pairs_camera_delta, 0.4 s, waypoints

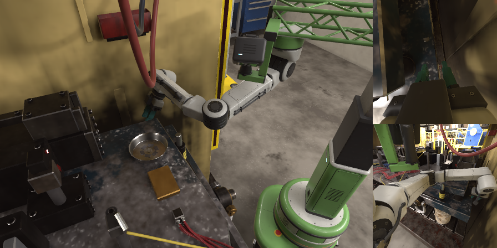R -197 -32 1215, -46 80 38, -43 -58 69, 36. Camera 859, -1 -76 -65

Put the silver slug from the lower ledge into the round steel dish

position x=-79 y=+76 z=-1 rotation rx=+7.8 ry=+11.1 rz=-12.1
